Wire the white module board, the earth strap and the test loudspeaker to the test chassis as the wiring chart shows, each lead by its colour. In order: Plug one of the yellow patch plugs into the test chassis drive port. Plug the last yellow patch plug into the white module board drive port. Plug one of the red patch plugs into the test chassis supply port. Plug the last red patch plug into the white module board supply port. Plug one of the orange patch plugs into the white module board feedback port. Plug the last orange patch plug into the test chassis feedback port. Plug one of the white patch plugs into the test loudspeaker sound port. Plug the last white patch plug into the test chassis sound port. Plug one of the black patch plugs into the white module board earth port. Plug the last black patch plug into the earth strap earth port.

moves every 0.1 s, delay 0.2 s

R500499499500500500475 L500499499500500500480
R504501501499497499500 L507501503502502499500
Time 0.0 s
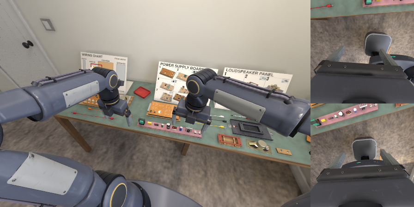C546 R533619323500600500593500464110e578545260 L457625335500600500593500464110e431541266

R510505504497493498460 L516504510505504496460
R518509508495490498460 L526507518508507494500
R524512512493487497460 L534509525510509492460
R528516514492484496461 L539509529511510491467
R532519517492484495500 L540509530512511491500
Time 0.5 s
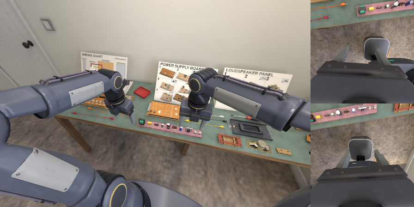C546 R539622326503600494597496476067e579546264 L465627341507599508590498457076e432541269

R534519518493484495500 L541509529512511491500
R535517517493484496500 L542509528512510490500
R535515517493484496500 L541509529513510490500
R535515517493484496500 L538510529513511490500
R534515518492484495500 L537510528512511490500
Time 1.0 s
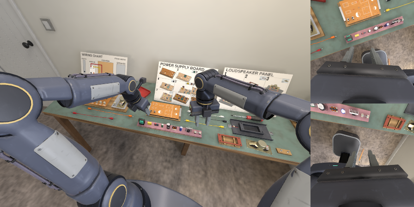C546 R557632335514597482599487507035e581555276 L487633358527593525579494439050e436541282

R534515519492484495500 L538509528512510491500
R535516520493484495500 L539508528512510491500
R535516519493484496500 L536506524512511490500
R535518518493484496500 L529505519511510491500
R535519517493484495500 L520504514509508493500
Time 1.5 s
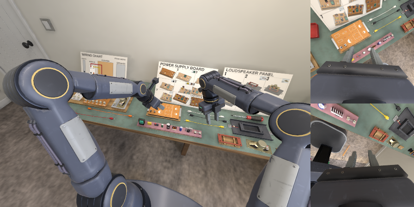C546 R575640346529592475591482538035e582565288 L508638373547580537565497424050e441545299

R534519516493484495500 L511501507506505495500
R534519516492483496500 L504499502
R533520516493483496500e502526515
R531523516493484495500e502528515
R529525516493484495500e499528515
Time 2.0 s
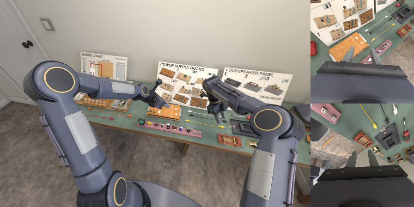C546 R594651356544586472573485567035e582577297 L515640378558571540556500417050e437552309

R524525514493484496500
R521527512493483496500
R518528511493483496500
R515526509493484496500
R512523508493483495500
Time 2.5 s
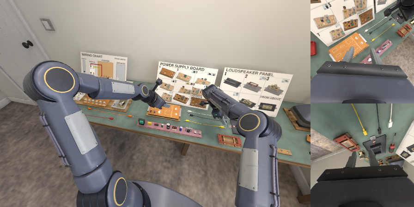C546 R608665364558578476548491587035e582591304 L515640378558571540556500417050e437552309

R508516507494485496500
R504511506495488497500
R502506503497493498500
R500502500499497499500
R500500499
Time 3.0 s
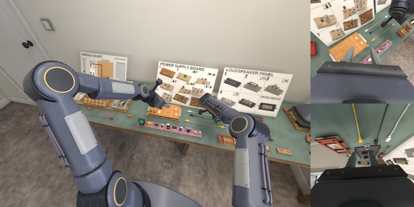C546 R613675368569571483524500597035e580599307 L515640378558571540556500417050e437552309

hold
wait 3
R501498498 L500499498
hold
L500499498501500500500
hold
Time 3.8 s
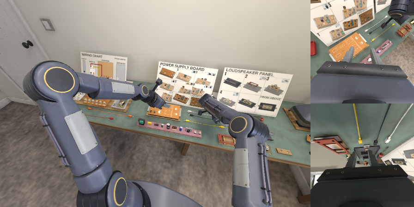C546 R613675368569570484522500597035e579599307 L515640378558571540556500417050e437552309

hold
R497507498500500500489
R494514498
R495518498
R497516499501501501500
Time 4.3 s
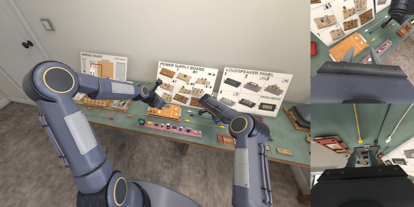C546 R613676368569570484522500597035e579600308 L515640378558571540556500417050e437552309

R499514499
R500510499500500500500
R500505499
hold
hold
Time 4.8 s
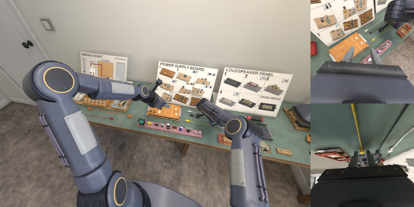C546 R611685368569571484523500597024e578605309 L515640378558571540556500417050e437552309

R500499499500500500476
hold
R500499499
hold
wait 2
R500498499
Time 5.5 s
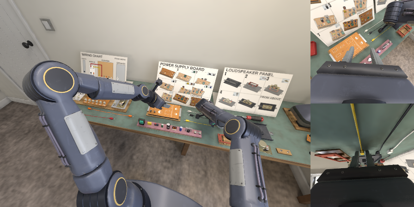C546 R611685368569571484523500597012e578606309 L515640378558571540556500417050e437552309

R499490499
R498479500501500501500
R495466500504502503500e506478494
R493457499506505505500e509472489
R493452500509507507500
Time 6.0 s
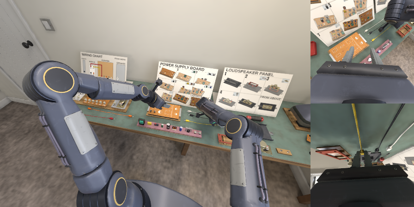C546 R611681368569571484523500597011e578603308 L515640378558571540556500417050e437552309

R493452501511509509500
R490453502512509510500
R486455503512509510500
R482455503512510510500
R479456503512509510500 L500499499
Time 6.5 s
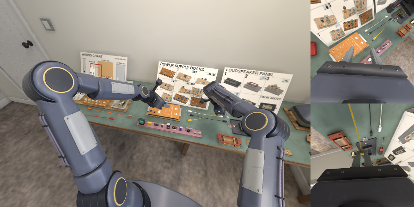C546 R606656369556582489536487592011e583585301 L515640378558571540556500417050e437552309

R477458505512509510500
R475461505512509510500
R471464504512509510500
R466467503513509510500e499485490
R463474501512509510500e500487490
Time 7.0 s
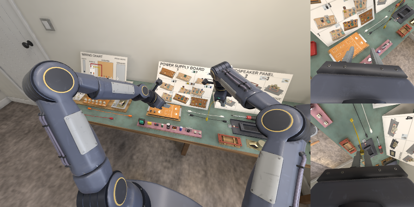C546 R595633372539592501555476580011e583573294 L515640378558571540556500417050e437552309

R461480500512509510500
R459486501512509510500
R455488501512509510500
R451490500512509510500
R449491498512509510500
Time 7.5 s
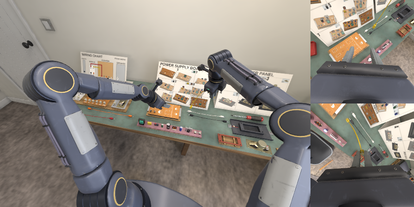C546 R574621374523596518572471563011e582565287 L515640378558571540556500417050e437552309

R451493498512509510500
R454495499513509510500
R458496500513509510500e495493494
R462496499512508510500
R470497500510507509500
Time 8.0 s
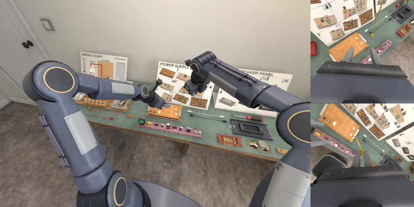C546 R547617374510592537587474542011e577558282 L515640378558571540556500417050e437552309

R476499500508506507500
R484500499
R489500498
hold
R499500499
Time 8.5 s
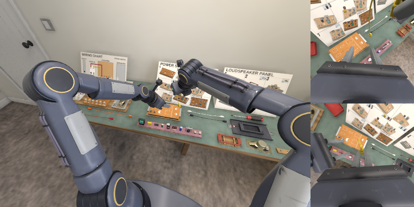C546 R532616374503586550594480527011e574555280 L515640378558571540556500417050e437552309

hold
hold
hold
hold
hold
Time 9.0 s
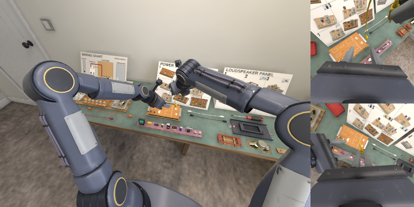C546 R530616374503586550594480527011e573555280 L515640378558571540556500417050e437552309

hold
hold
hold
B500501500
B500505501
